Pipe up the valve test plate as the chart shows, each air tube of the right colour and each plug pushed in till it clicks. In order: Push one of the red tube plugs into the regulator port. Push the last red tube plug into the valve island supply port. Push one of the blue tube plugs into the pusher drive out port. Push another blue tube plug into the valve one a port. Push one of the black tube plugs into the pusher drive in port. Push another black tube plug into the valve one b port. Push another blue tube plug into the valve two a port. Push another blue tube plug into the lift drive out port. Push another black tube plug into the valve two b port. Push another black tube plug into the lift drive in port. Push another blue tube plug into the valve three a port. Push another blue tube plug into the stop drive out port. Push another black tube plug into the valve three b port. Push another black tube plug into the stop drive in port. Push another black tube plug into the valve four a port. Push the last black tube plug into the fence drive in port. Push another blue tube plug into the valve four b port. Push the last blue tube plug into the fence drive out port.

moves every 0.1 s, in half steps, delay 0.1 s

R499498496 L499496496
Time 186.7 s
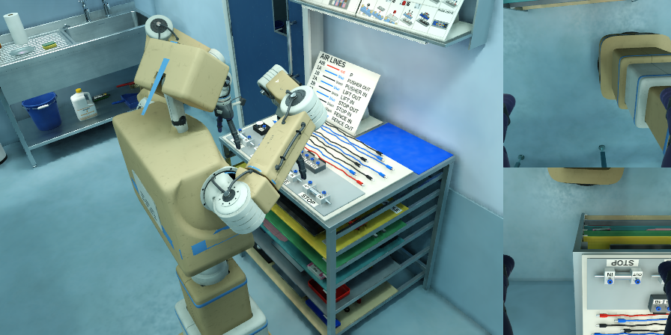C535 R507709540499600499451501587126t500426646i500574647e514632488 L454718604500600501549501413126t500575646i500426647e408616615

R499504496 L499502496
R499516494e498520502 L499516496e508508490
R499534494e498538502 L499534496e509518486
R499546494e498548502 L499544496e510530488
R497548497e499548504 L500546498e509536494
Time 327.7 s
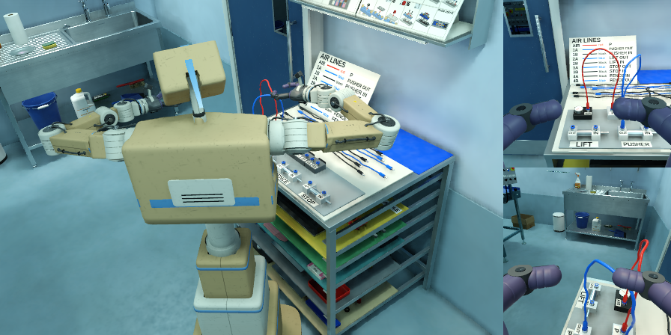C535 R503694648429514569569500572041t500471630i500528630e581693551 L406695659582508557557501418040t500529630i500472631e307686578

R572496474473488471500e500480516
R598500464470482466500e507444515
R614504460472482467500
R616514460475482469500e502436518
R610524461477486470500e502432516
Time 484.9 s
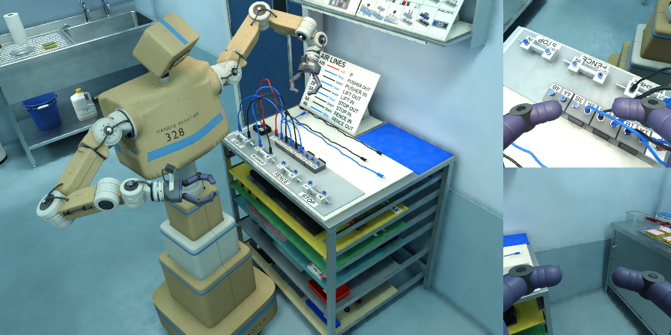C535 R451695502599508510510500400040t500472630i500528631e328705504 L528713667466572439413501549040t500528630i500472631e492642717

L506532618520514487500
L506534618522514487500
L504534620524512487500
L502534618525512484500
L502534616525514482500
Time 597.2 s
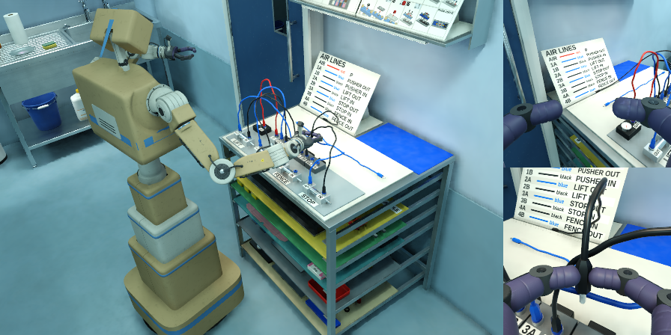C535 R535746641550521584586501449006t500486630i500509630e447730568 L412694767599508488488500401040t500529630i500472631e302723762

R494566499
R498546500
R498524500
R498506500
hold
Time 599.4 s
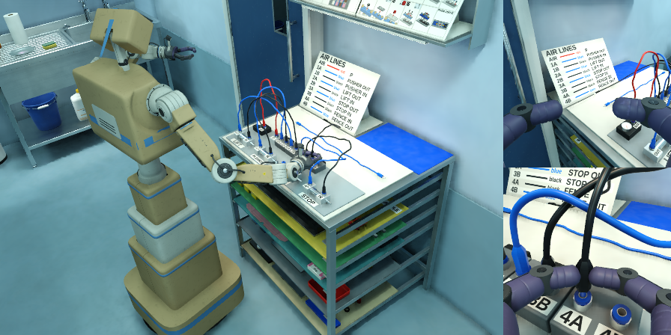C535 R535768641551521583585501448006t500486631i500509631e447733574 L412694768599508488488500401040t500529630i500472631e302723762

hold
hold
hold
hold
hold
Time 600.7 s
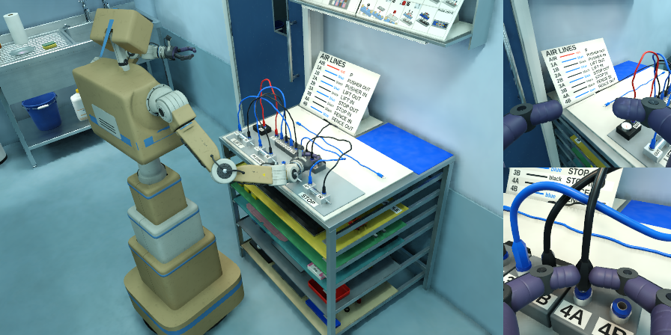C535 R534769640551520583585501448006t500486631i500509631e447733574 L412694767599508488488500401040t500529630i500472631e302723762

R495526497
R495524497
hold
R495514495
R495512495
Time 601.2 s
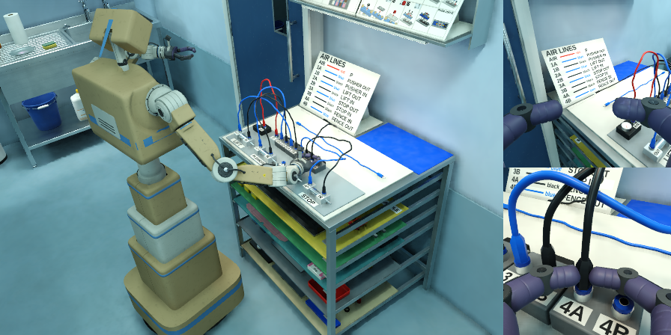C535 R535770641551520584585500448006t500486631i500509631e448733575 L411694768599508488488500401040t500529630i500472631e302723762

hold
hold
R493506497t500513491i500481487
R493502497t500510493i500485490
R493498497t500508495i500488493
R493496497t500507496i500490494
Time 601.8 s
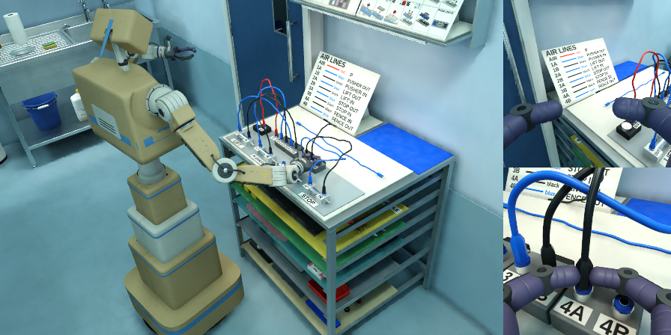C535 R535770641551521583585500448006t500486631i500509631e447733574 L412694768599508488488500401040t500529630i500472631e303723762

Rt500506496i500492495
Rt500505497i500493496
Rt500504497
Ri500494496
R496496499t500503498i500495497
Rt500501499i500498499
Rt500499500i500501500
Rt500497500i500503500
Rt500494500i500505500
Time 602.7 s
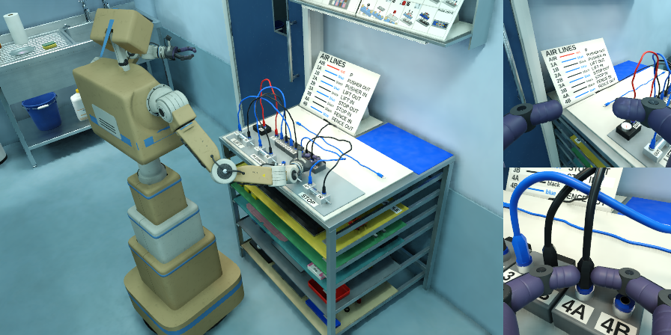C535 R534770640551522583585501448009t500486631i500511632e446734574 L412694767599508488488500401040t500529630i500472631e302723762

Ri500508499
Rt500497499i500506499
Rt500500499
Ri500501500
hold
R498496498
R494492493
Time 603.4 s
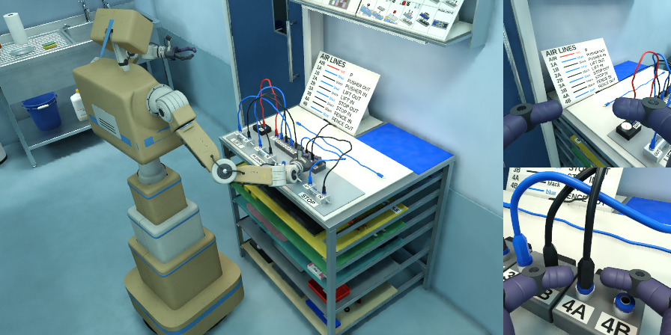C535 R534770640551522583585501448021t500481630i500518631e446734574 L412694767599508488488500401040t500529630i500472631e302723762

R489486488
R483474479
R477456470t500494500i500506500
R477424468t500490501i500510500
R480396474
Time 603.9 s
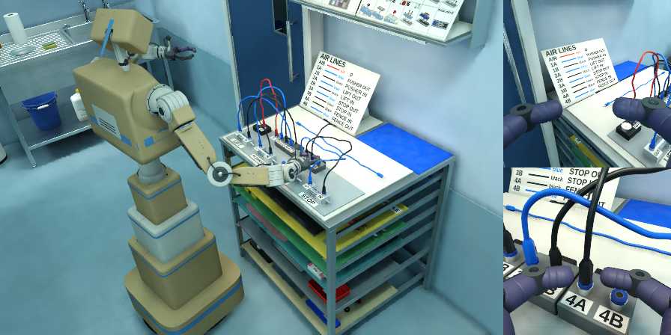C535 R531765636551522583585501448022t500480630i500519631e442734569 L412694767599508488488500401040t500529630i500472631e302723762

R486380485
R492378494502496500500e509470469
R495382497e523462472
R497380497502494498500
R497382497502492498500
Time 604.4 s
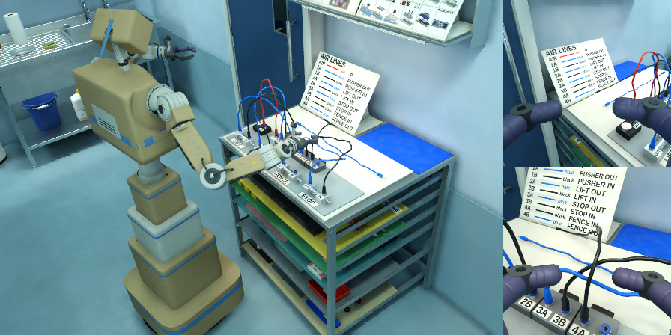C535 R528738632550522584586501448040t500471631i500528631e441727559 L412694767599508488488500401040t500529630i500472631e302723762

R500376500502490500500
R500376502502486500500
R494380508503484497500
R473412533505478497500
R448446563506472499500
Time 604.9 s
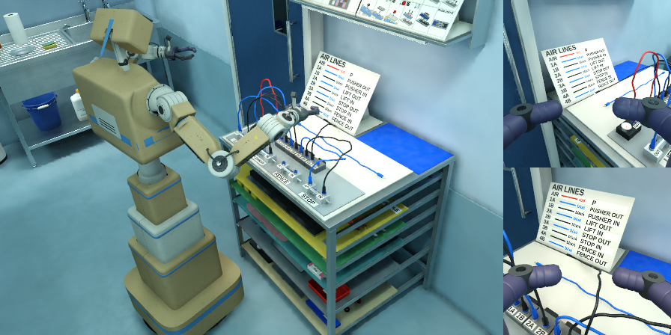C535 R528704633542520589590501457041t500471631i500528631e452712555 L412694767599508488488500401040t500529630i500472631e302723762

R432474583506474499500
R422486591505478497500
R420492592505482497500e507520521
R420492592506482499500
R422494591506482499500
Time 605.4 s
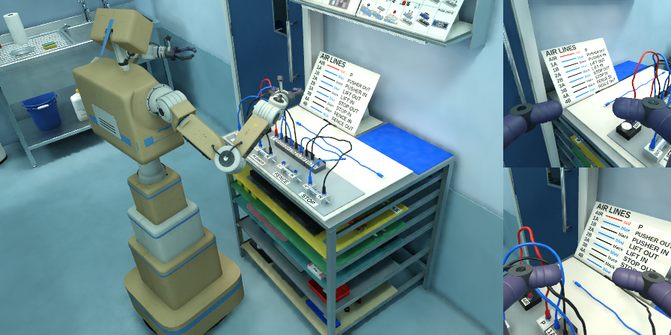C535 R511696654523516596597500477041t500471631i500528631e456712560 L412694767599508488488500401040t500529630i500472631e302723762

R423496595506484499500
R425498595506484499500
R425498595504484499500
R425494595506482501500
R426490590506482501500
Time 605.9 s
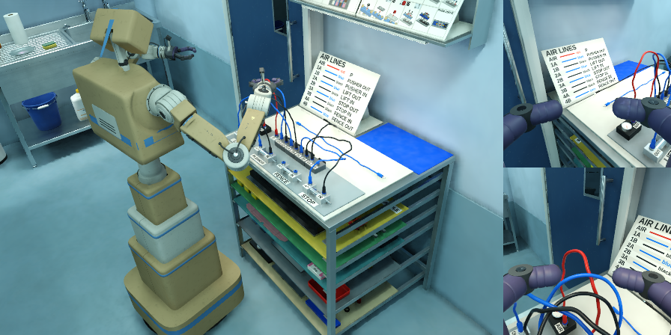C535 R491695679508512599600500491041t500471631i500528631e462716571 L412694767599508488488500401040t500529630i500472631e302723762

R439492573506482499500
R455496553504482499500
R476498528
R490498508502496500500
hold
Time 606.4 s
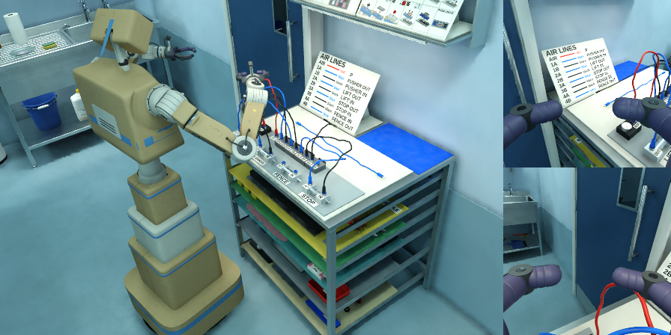C535 R477694697494509599600500506041t500471631i500528631e466719585 L412694768599508488488500401040t500529630i500472631e302723762

hold
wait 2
R500498498
R499498496
hold
R499496496
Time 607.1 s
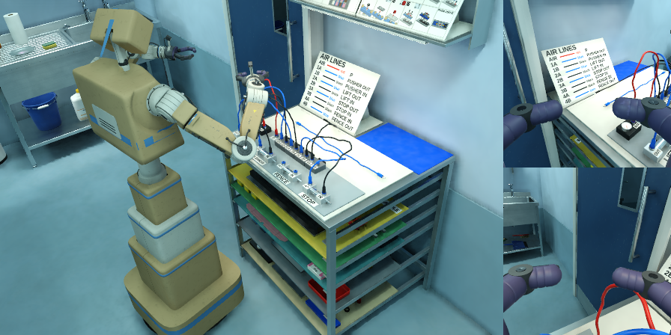C535 R477695697494508599600500506041t500471631i500528631e466720585 L412694768599508488488500401040t500529630i500472631e302723762

hold
hold
Le489488507
Le465468516
Le451450521
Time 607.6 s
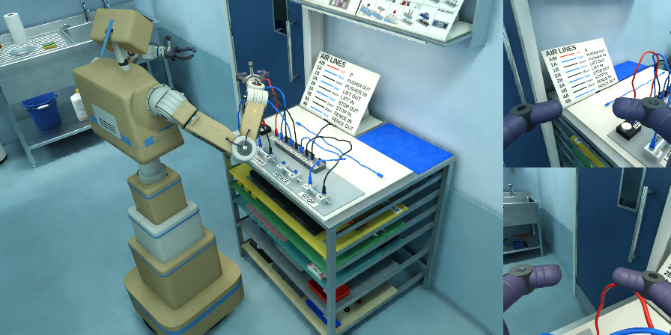C535 R477694696494508599600500506041t500471631i500528631e466720585 L412694767599508488488500401040t500529630i500472631e301722763

Le451442521
Le457440520
Le467442518
Le475444516
Le481442515
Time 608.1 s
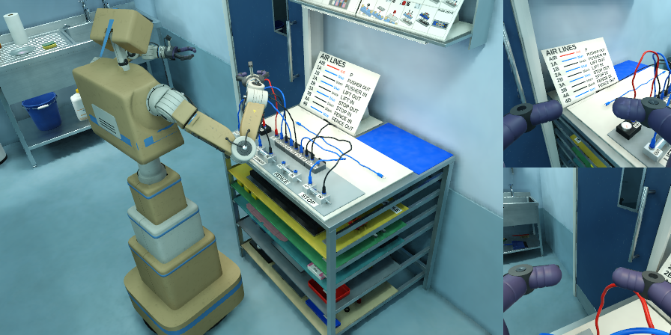C535 R477694696494508599600500506041t500471631i500528631e466720585 L412694768599509488488500401040t500529630i500472631e289707768

Le486450511
Le494456510
R498498498 Le498460509
Le497464507
hold
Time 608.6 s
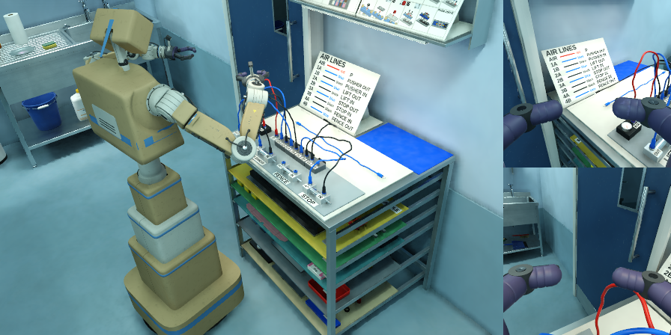C535 R477694696494508599600500506041t500471631i500528631e466720585 L412694768599508488488500401040t500529630i500472631e285693771

hold
hold
hold
B500500499
B500499493
B500497483
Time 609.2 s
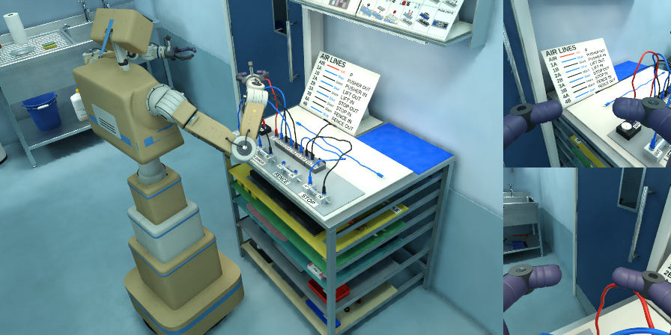C535 R477694696494508599600500506041t500471631i500528631e466720585 L412694767599508488488500401040t500529630i500472631e284691771

B501495472
B501494462
B501492451
B500490442
B500489434
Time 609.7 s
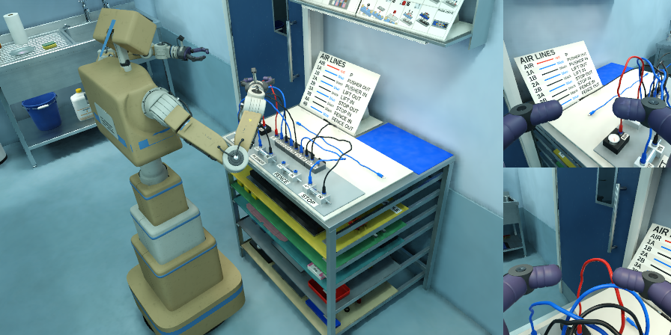C535 R485694677508508599600500492041t500471631i500528631e459720571 L430694757596508474474500403040t500529630i500472631e301691777

B501488428
B501488425
B500487421
B500487420
B501487423
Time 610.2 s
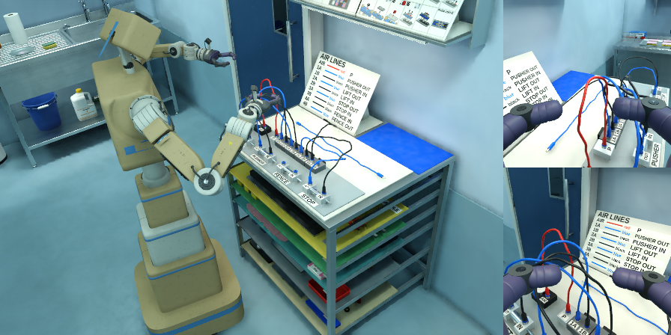C535 R492694636535508593594500465041t500471631i500528631e438720541 L461694727585508449448500414040t500529630i500472631e341691783

B501487425
B501488430
B501489434
B500491442
B500492451
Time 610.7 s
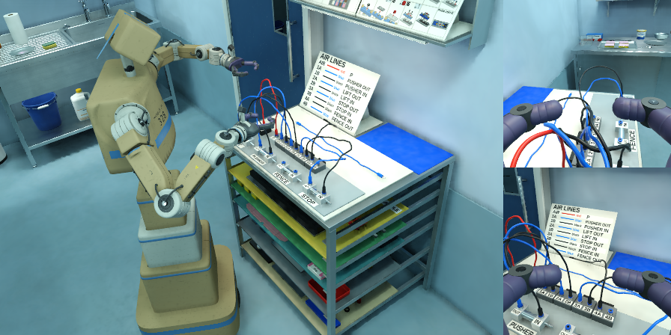C535 R487694596558508581581500442041t500471631i500528631e410720518 L482694692569508428428500431040t500529630i500472631e382691777

B500494462
B500495472
B501497484
B501499493
B502501491
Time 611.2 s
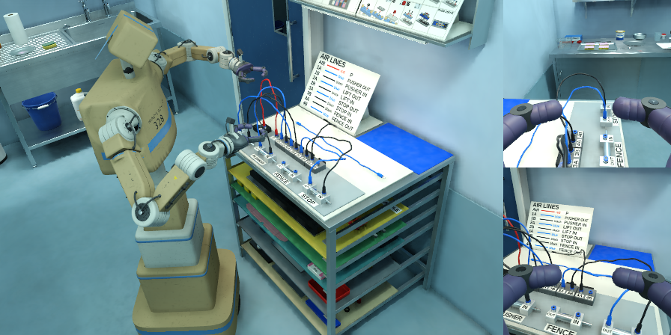C535 R482694580567508574574500433041t500471631i500528631e395720510 L487694676561508421421500439040t500529630i500472631e400691770

B505502481
B508503470
B512503459
B515503448
B516504440
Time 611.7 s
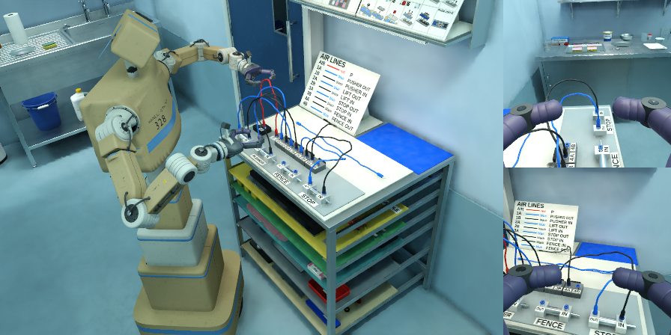C535 R480694569574508567567500426041t500471631i500528631e387720509 L495694664552508415415500448040t500529630i500472631e416691767

B518505433
B520505426
B521505423
B522505421
B522505420
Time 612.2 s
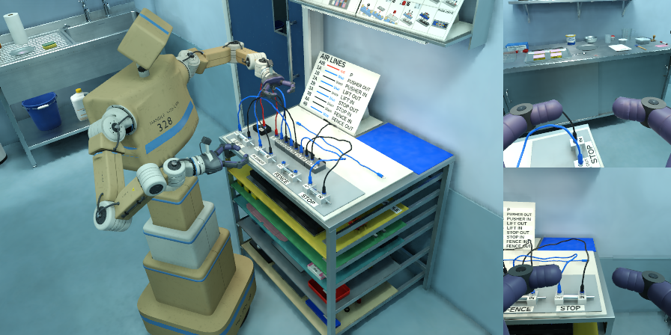C535 R470694542589508545545500411041t500471631i500528631e365720508 L509694630528508404404500472040t500529630i500472631e458691751

B521504423
B520504427
B519504432
B517504439
B514504447
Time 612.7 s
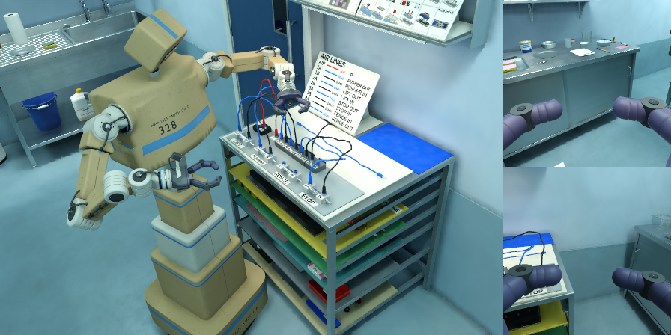C535 R452694518598508519519500402041t500471631i500528631e341720514 L514694592501508400400500499040t500529630i500472631e498691722

B511503457
B509502469
B506502481
B502501492
hold
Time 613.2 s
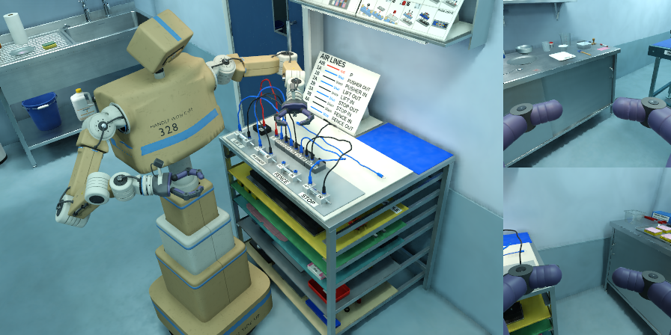C535 R442695509599508507507500400041t500471631i500528631e330720520 L512694575488508401401500512040t500529630i500472631e515691703

hold
hold
hold
L498498500492490500500t500502500i500498500
L498500509486480501500
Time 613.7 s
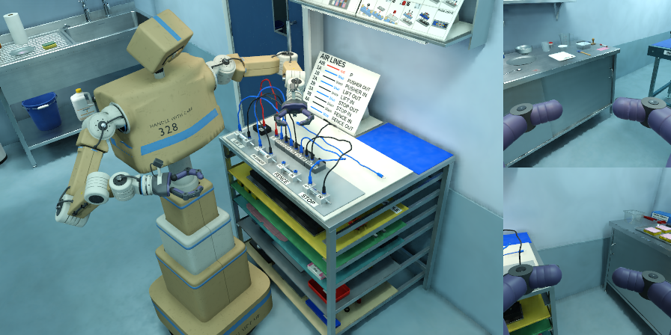C535 R442694509599508507507500400041t500471631i500528631e330720520 L512694575489507401401500511040t500529630i500472631e515691703

L509512539490476500500
L524524570500476500500
L537532594510486500500
L546536604518500500500
L549538608525508501500
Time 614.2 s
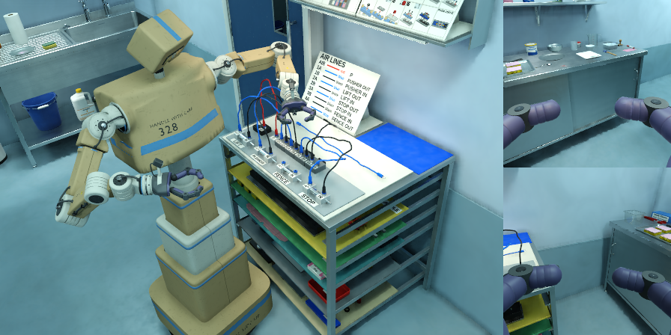C535 R442694509599508507507500400041t500471631i500528631e330720520 L519700591506507400400500494044t500531630i500470631e509685715

L548538606525512503500
L547538608527514500500
L544534607527512500500
L544534607529512500500
L544534607529510500500
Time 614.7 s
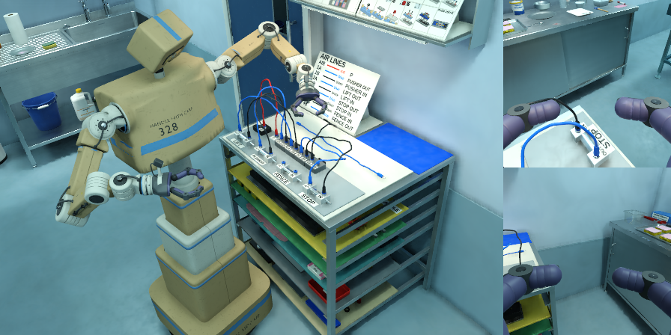C535 R442694509599508507507500400041t500471631i500528631e330720520 L532711620497531405400500504044t500531630i500470631e498667727

L547534608528508498500
L548534606530506497500
L549534608533504499500
L546532604534500498500
L544534607536494498500
